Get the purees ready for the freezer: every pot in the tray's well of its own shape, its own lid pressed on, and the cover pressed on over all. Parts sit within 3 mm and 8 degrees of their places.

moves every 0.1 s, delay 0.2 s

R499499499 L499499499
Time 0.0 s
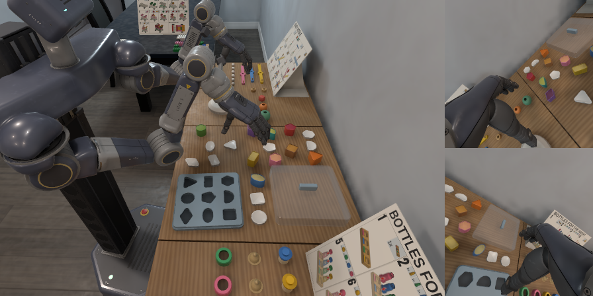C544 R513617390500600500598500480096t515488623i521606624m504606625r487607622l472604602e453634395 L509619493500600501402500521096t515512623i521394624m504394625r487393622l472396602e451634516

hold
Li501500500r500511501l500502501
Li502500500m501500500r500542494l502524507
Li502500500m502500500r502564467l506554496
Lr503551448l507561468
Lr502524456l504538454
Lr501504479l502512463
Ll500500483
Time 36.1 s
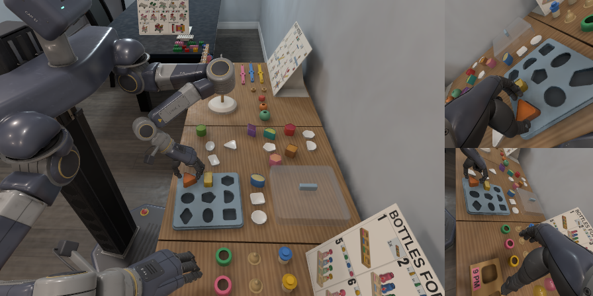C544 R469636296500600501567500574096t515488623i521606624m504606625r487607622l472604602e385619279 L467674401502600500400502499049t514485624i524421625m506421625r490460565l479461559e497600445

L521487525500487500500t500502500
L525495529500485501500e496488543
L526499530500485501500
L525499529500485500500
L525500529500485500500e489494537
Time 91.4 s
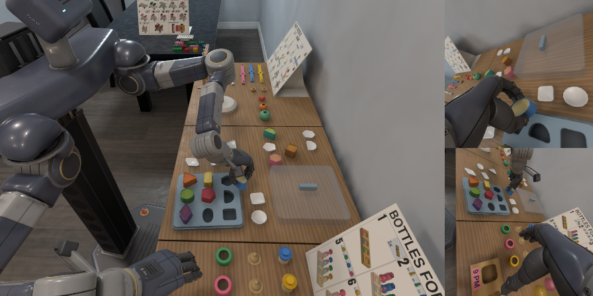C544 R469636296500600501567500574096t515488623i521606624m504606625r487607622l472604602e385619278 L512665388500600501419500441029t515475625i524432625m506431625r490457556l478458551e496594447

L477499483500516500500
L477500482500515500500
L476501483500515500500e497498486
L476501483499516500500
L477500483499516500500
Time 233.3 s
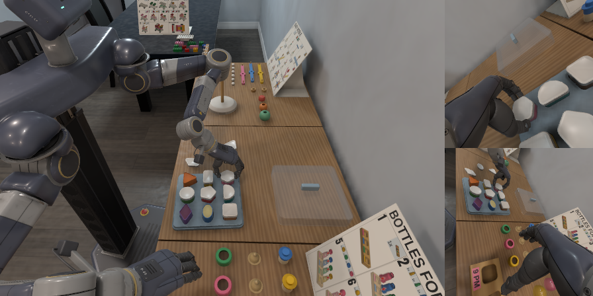C544 R469636296500600501567500574096t515488623i521606624m504606625r487607622l472604602e386620279 L502677403502600500400502496046t515485624i523424625m507424625r490457556l478458551e493606477

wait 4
L499501501
hold
L499501501
L500502501
hold
L500502501
L500503501
hold
L499503501i500508499m499508499
L499504501
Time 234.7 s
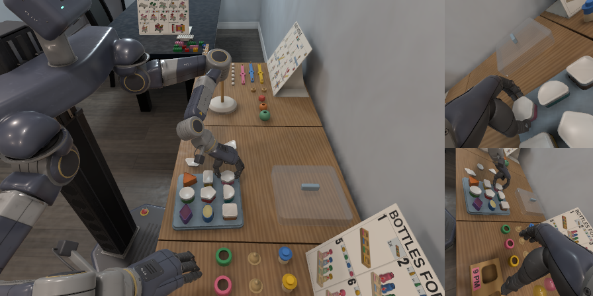C544 R469636296500600501567500574096t515488623i521606624m504606625r487607622l472604602e386620279 L503677403502600499400502496045t515485624i524424625m506424625r490457556l478458551e493607477

hold
hold
L499505501
hold
L499505502
hold
L499505501
L499506501
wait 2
L499506502
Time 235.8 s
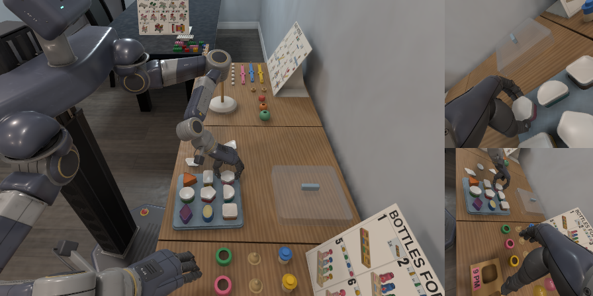C544 R469636296500600501567500574096t515488623i521606624m504606625r487607622l472604602e386620279 L503678403502600499400502496045t515485624i524424625m506424625r490457556l478458551e493607477

L499507502
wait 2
L499504502t502485498i499507499m500506499
L499501502t501494500i500503500m500502500
Lt500501500i500499500m500499500
Lt500502500i500498500m500498500
Lt500503500i500497500m500497500
Lt500503500i500497500m500497500
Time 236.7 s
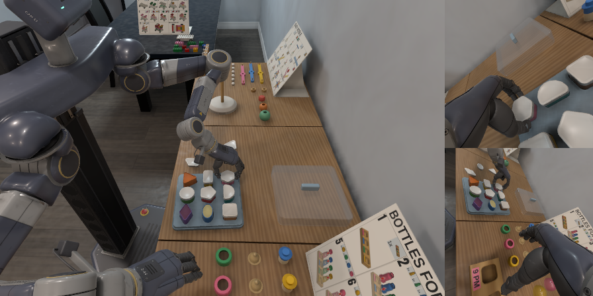C544 R470636296500600501567500574096t515488623i521606624m504606625r487607622l472604602e386620279 L503678403502600500400502496048t515486624i524423625m506423626r490457556l478458551e493607477

hold
Lt499500500i500498500m500498500r500501502l500501501
L499499501t500499500r500502506l501502505
L499496501r500502504l500502504
L500492501r500503504l501501506
L500487502r500501505
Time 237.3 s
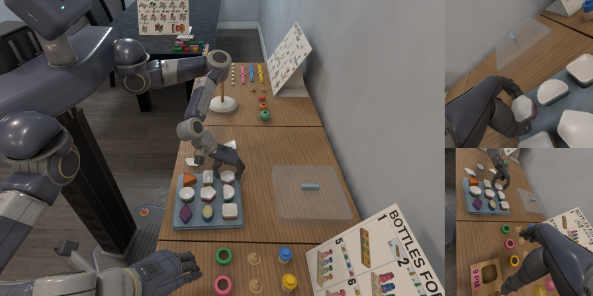C544 R469636296500600500567500574096t515488623i521606624m504606625r487607622l472604602e386620279 L502678403502600500400502496054t515488624i524419625m506419626r490459559l478460554e493607477

L500483504l501501504
L500484512500496500500l500500502
L502486520500491500500t500504500i500496500m500496500r500500502l500500501
L502492525500487500500r500500501
L503498528500484500500e495499513
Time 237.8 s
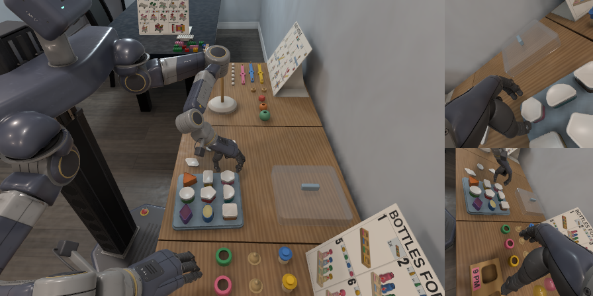C544 R469636296500600501567500574096t515488623i521606624m504606625r487607622l472604602e386620279 L503671406502600500400502492054t515488624i524419625m506419626r490460565l479461559e492604480

L503500529500484500500
L502500529500484500500
L502499528500483500500
L502499528501483500500e494500512
Re502502499 L503499529501484500500
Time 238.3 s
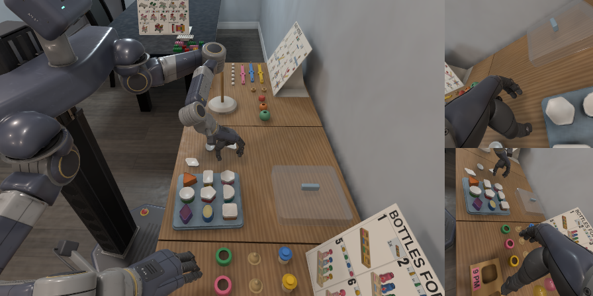C544 R469636296500600501567500574096t515488623i521606624m504606625r487607622l472604602e386620279 L504669422502600500407502463062t515492624i524415625m506415625r490460566l479461560e489604488

L503500529501484500500e493491512
Re502502498 L502501528500484501500e494483510
L503500528500483500500e493485510
L503502529500483500500e492487510
L504500529501484500500e491485510
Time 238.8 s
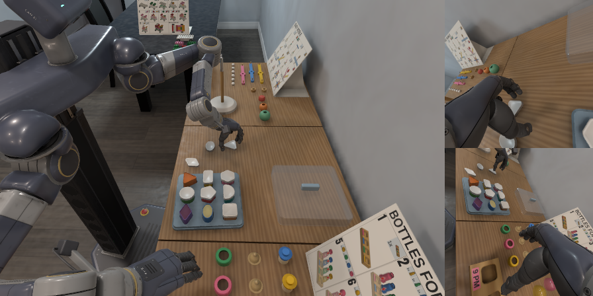C544 R469636296500600501567500574096t515488623i521606624m504606625r487607622l472604602e386621279 L506670439501600501426501433062t515492624i524415625m506415625r490460566l479461560e483601496

L502501529501484500500
L502502528500484500500
L502509524500484500500e495505508
L501518518501485501500
L501523510501490500500
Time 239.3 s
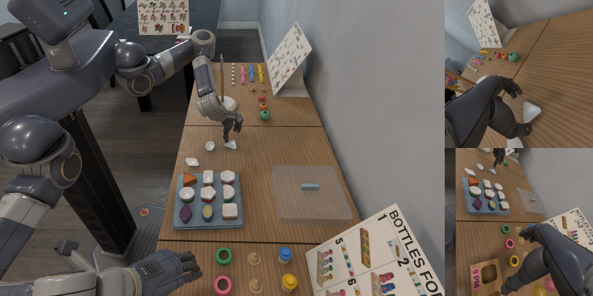C544 R470635296500600501567500574096t515488623i521606624m504606625r487607622l472604602e386621278 L508671453501600501448502415062t515492624i524415625m506415625r490460566l479461560e479598502

L500525503500496500500
L499521500
L498516500
L499511501e503504497
L500507501
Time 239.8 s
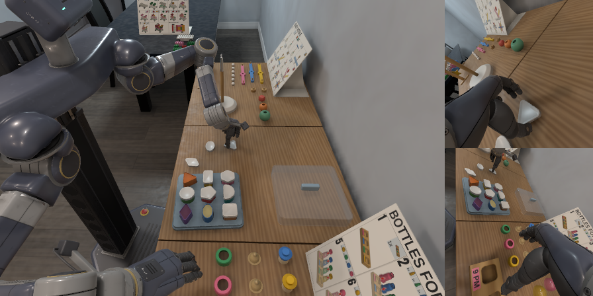C544 R470636296500600500567500574096t515488623i521606624m504606625r487607622l472604602e386620279 L508683457500600502459502409062t515492624i524415625m506415625r490460566l479461560e479605502

L500503500
hold
hold
hold
L498500500t500497500i499501500m500501500
L497501499t501491500i499504500m500504499r500500499l500500499
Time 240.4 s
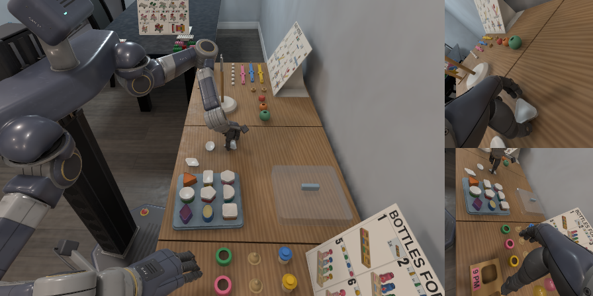C544 R469635296500600500567500574096t515488623i521606624m504606625r487607622l472604602e386621278 L508686457500600502458502409062t515492624i524415625m506415625r490460566l479461560e480606501

L498502500t500497500i500501500m500501500r500499500l500501500
Lt500491500i500505500m500505500r500500499l500500499
Lt500502500i500501500m500501500r500500501l500500501
hold
Lt500501500i500505500m500505500
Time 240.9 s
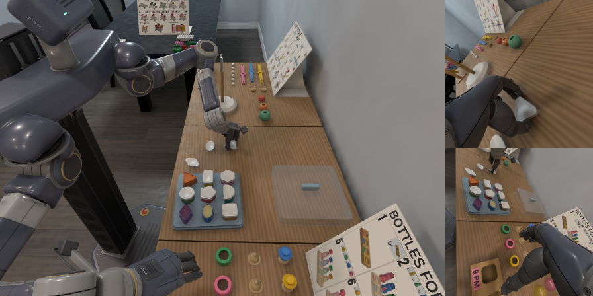C544 R469636296500600500567500574096t515488623i521606624m504606625r487607622l472604602e386621278 L508686457500600502458502409051t515485625i524419625m506419625r490460565l479461559e480607501

Lt500501500
Li500505500
Li500505500m500499500
Li500505500
Li500506500
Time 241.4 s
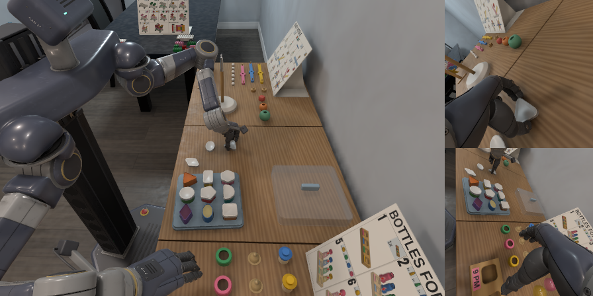C544 R469636296500600500567500574096t515488623i521606624m504606625r487607622l472604602e386621278 L508686457500600502458502409050t515488624i524423626m506423625r490460566l478461560e480607501

Li500506500
Li500506500
Li500507500
L499501500t500492500i499504499m500503500r500500499l501500499
Lt501485499i499506498m500506499r500500497l501500497
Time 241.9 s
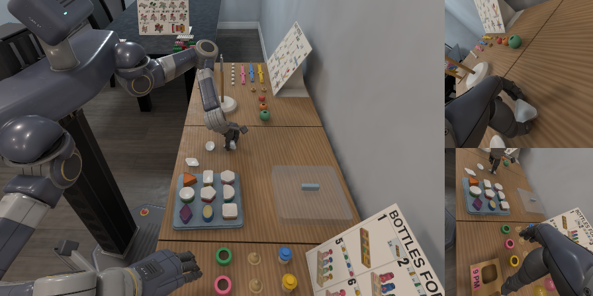C544 R469636296500600500567500574096t515488623i521606624m504606625r487607622l472604602e386621278 L508686457500600502458502409049t515489624i524429626m506421625r490460566l478461560e480607501

Lt501479497i499507498m500510498
Lt501481497r500500497l501500497
Lt501482497i499508498m500511497r500500497l500500497
L500500501m500512497r500500497
L500497501r500500497l500500498
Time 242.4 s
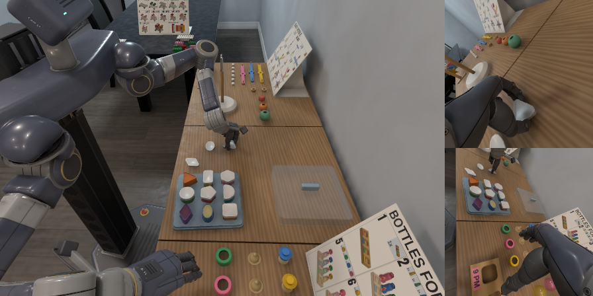C544 R469636296500600500567500574096t515488623i521606624m504606625r487607622l472604602e386621278 L507686456500600502458501409042t515485624i524434625m506422625r490460563l479461557e480607501

L500492501r500500497l500499498
L499485501
L498479500r500499498l500499498
L498474500500502500500e497483503
L498471499500505500500
